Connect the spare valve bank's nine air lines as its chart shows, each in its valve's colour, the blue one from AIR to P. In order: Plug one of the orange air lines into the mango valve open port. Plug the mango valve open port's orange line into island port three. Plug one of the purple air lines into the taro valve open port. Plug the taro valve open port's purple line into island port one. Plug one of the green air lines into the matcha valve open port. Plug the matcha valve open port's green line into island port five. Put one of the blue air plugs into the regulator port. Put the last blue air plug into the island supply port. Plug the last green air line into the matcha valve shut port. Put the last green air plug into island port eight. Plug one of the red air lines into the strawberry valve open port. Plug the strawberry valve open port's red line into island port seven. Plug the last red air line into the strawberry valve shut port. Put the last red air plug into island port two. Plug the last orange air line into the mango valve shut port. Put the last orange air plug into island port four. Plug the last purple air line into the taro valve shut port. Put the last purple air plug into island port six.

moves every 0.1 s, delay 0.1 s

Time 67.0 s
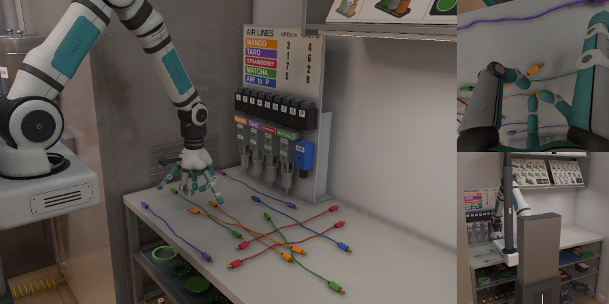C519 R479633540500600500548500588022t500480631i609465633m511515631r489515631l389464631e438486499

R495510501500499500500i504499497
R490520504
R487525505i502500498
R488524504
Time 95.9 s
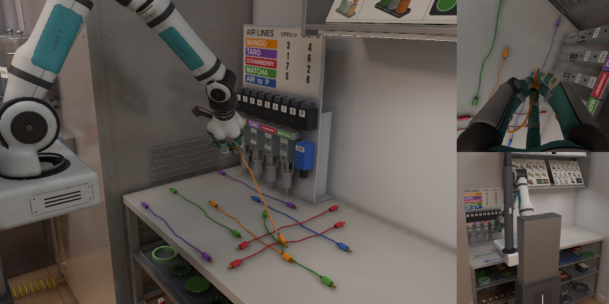C519 R506597546510585551599487503010t500490648i521497651m509513649r495512648l490501647e433476478

R526468500506517495500
R526467499507517494500
R526466499507517495500
R526466499508517496500
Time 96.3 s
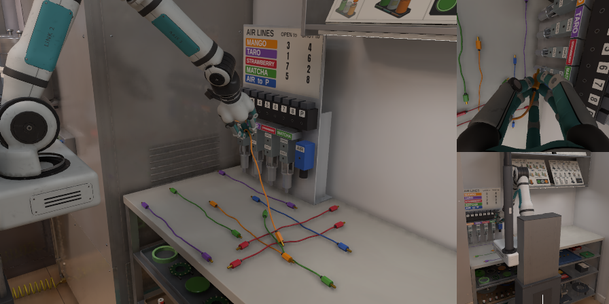C519 R518583546530579553595480476010t500490648i521497651m509513649r495512648l490501647e427473475

R526466500509516496500
R524469502509516497500
R518475505509516498500
R506486514509516500500
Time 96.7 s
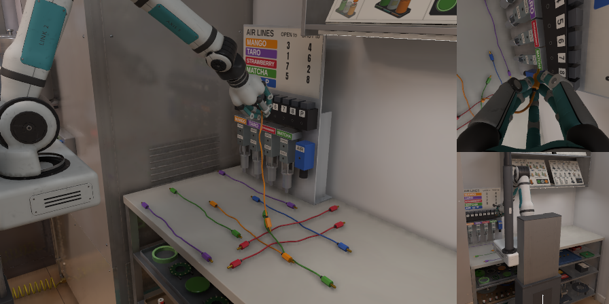C519 R530569547547571553585481450010t500490648i521497651m509513649r495512648l490501647e424471473

R493499521509516502500
R485508521505513500500
R483511519501510497500
R482512517500509496500
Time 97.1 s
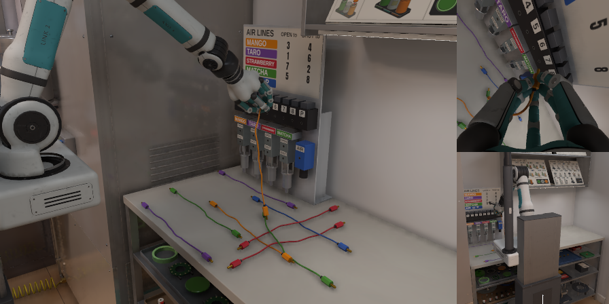C519 R530567554558565549571488431010t500490648i521497651m509513649r495512648l490501647e422471476

R478517521501509499500
R472524527503510502500
R468527532505509504500
R466527533506508505500
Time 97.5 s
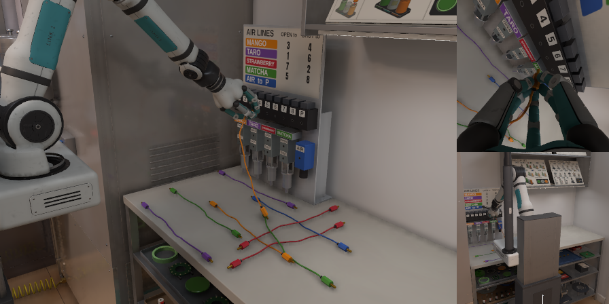C519 R520576564566563541560488421010t500490648i521497651m509513649r495512648l490501647e422473483

R467526533506508505500
R467526533506508504500
R467527532506509503500
R467528532506509503500
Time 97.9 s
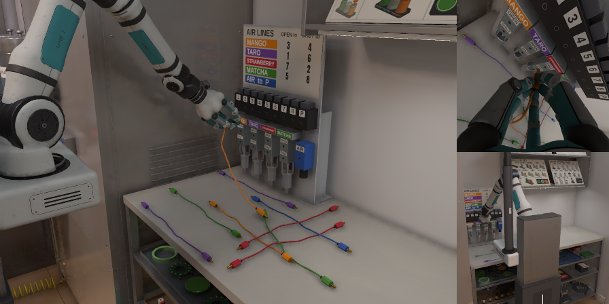C519 R506588580566565538550499413010t500490648i521497651m509513649r495512648l490501647e422477495

R472527535506509502500
R479526538507509500500
R496519536508508499500
R516509530507506499500
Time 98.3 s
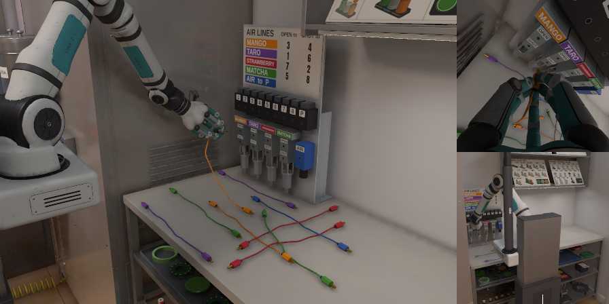C519 R494600595570563534537509407010t500490648i521497651m509513649r495512648l490501647e421486511

R524502521505504499500t500502497m495491495
R521499514504502498500t500504495m496492495
R512498508t500506492
R504498502t500512490i484503493m497495496r505491494l509501495
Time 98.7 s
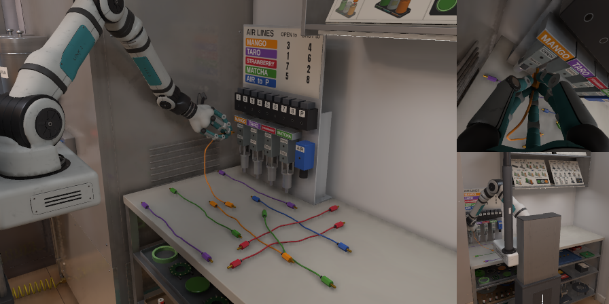C519 R502603607574559533530516406010t500487649i520495651m509511648r495509647l491499647e425495519

Rt500517490i484504492
Rt500521490
hold
Rt500503501
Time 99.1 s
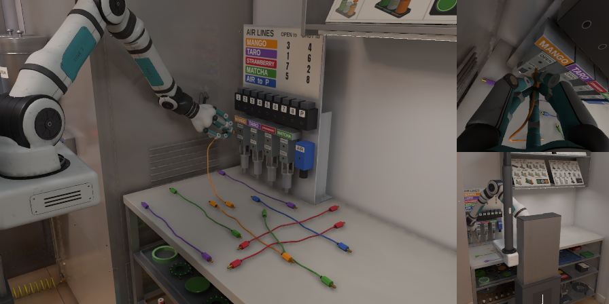C519 R503603607574558534530516406009t500490646i520496651m510512648r496511647l491500646e426495519

Rt500503501i485501493m496493496
R500499498501501499500t500505499m497493495
R500500499503503495500t500510495i488500495m497495496
R500502500505505492500t500514491l508503495
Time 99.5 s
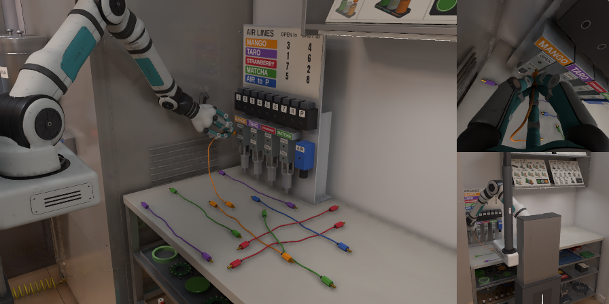C519 R503603607574558534530516406009t500487650i517497649m510511647r496509647l492498646e426496519

R500503501507505491500t500517488i489499495
R500502501506504492500
R500501499503503495500t500503499
Rt500505498
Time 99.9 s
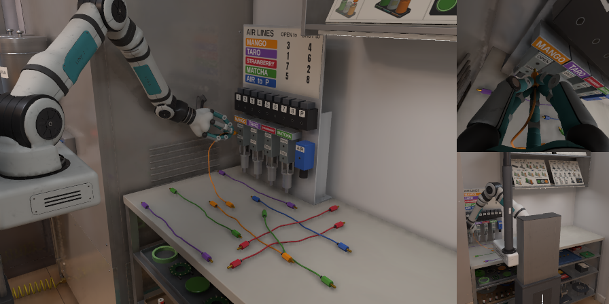C519 R503604608583545532525521406009t500489647i518497649m511512647r497510647l492500645e425501524

R499499498501500500500t500508496m497495496
Rt500513494
Rt500516491
R501499499501499498500t500519489m498496497
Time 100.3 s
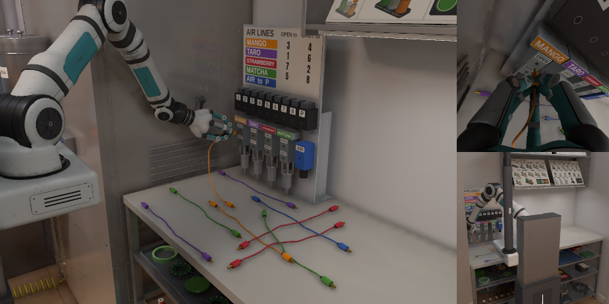C519 R503604608584544532525522406009t500489649i518497649m511511646r497510647l492499646e425501524

R502499499504498493500
R503500499507497490500
R502500500t500503498
R503499501502499498500t500504497m497495496
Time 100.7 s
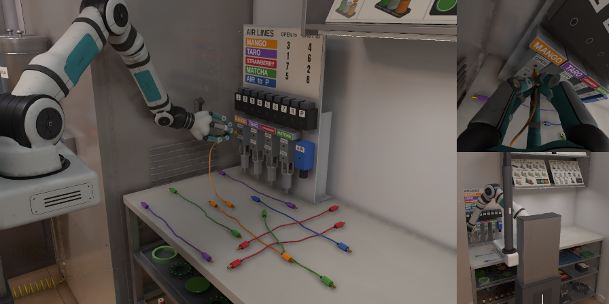C519 R504604609586534537530525408009t500490648i518497649m512512646r498511647l492500645e426503526

R503498501t500506495m498495496
R504499501t500510493
R505499502t500513492m499498498
R505498502t500516491l507501496
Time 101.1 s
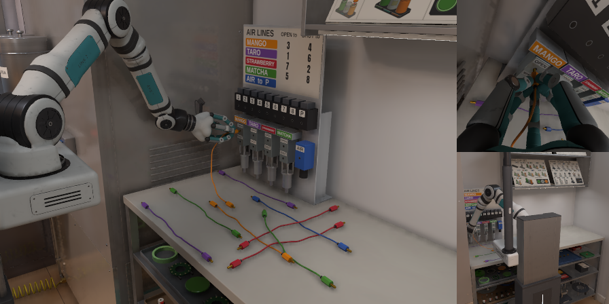C519 R505604609586533538531526408008t500488647i518496649m511510644r497509646l493500645e426504526

R505498502
hold
R504499502t500502500
Rt500502500m498496497
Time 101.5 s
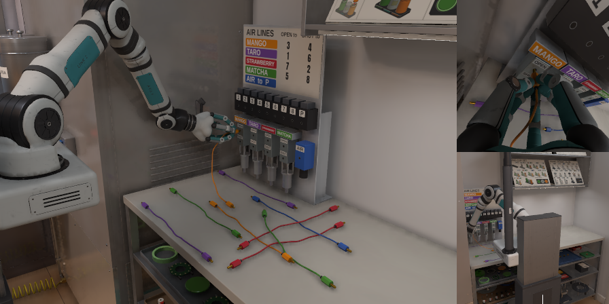C519 R506604610586533538531526408009t500491646i518498649m512512644r498512647l493501645e427504527

R503499501t500504500
R501499499t500507498m499496497l507501496
R498499496t500510495
R495498494t500512493m499497497l507501496
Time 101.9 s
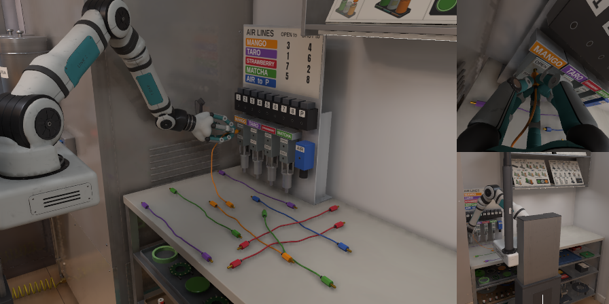C519 R505604610586533538531526408009t500489649i518497649m511510643r498511647l493500645e426504527

R493498493
R494498495t500503498
Rt500504496m499497497
Rt500506494
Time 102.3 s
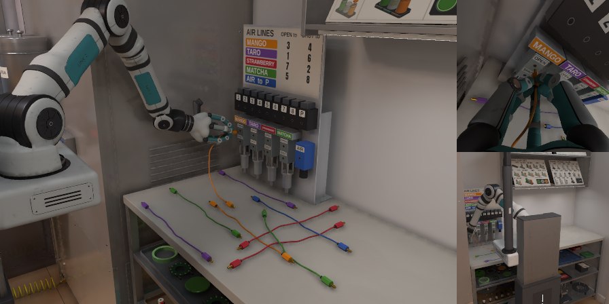C519 R503604608586533538531526408009t500489648i518497649m512510641r498511647l493500645e426503526

Rt500510492
R500499499t500514491m499498498
R501499500501501498500t500517491
R502500501502501497500
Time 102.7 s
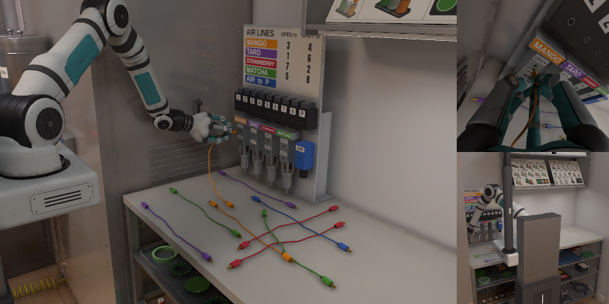C519 R503604608586533538531526408008t500489646i518496649m512509640r498509646l493500645e425503526

R503500502502501498500
R503499501t500502500
R503499501t500503500m498496497
R504498501t500506499
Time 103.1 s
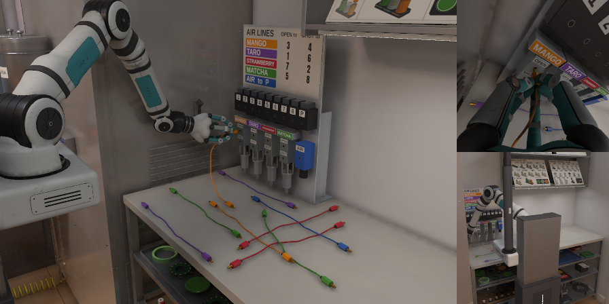C519 R505604609588530537530527408009t500490647i518497649m512509640r498511647l493501644e426505527

R505498502t500509496m499497497
R505499502t500512493
Rt500514491
hold
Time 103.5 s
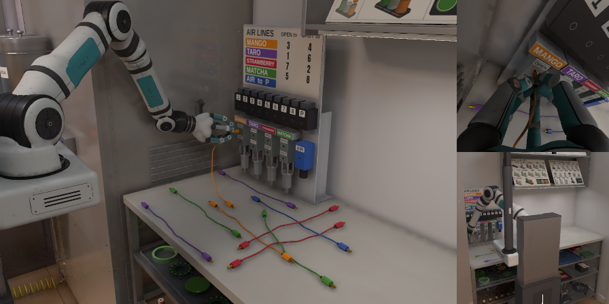C519 R506604610588530537530527408008t500490648i518496650m512508638r498510646l493500645e427506528

hold
hold
R503498501
R505498503
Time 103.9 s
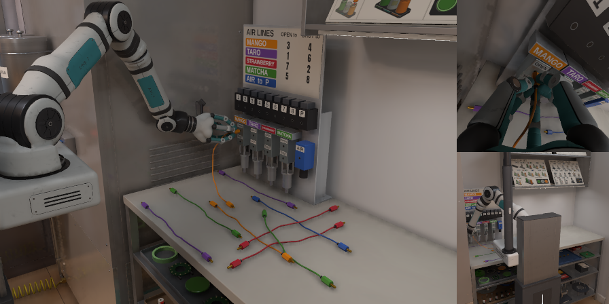C519 R506604611588530537530527408008t500490648i518497650m512509638r498511647l493501644e427506528

R507498504499501501500t500502499
R509498505t500503498m499496497
R510498506t500505497
R511498505500500501500t500508496
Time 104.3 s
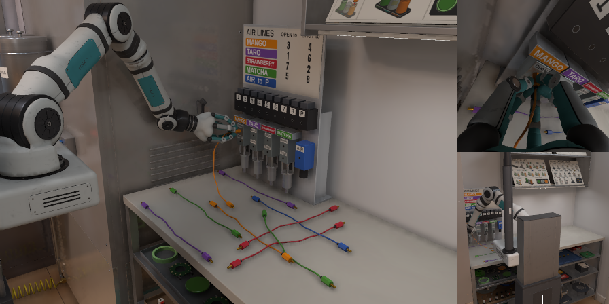C519 R507604612588531536529526408009t500489648i518497649m512509637r498511647l493500645e427507528

R509498505t500510495m499496497
Rt500511494
R509498504
hold
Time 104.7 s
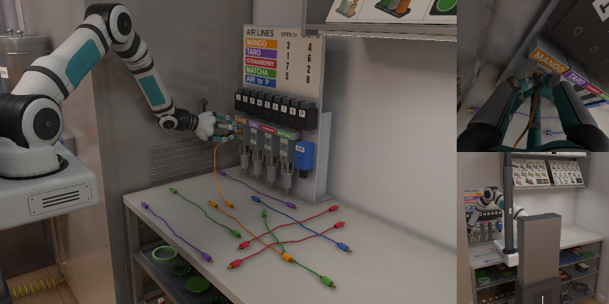C519 R508604612588532536528526408009t500491647i518498649m513509636r498512647l493501644e428508529

hold
R506498502
R502498499
R499498497t500502499m499497497
R497498495
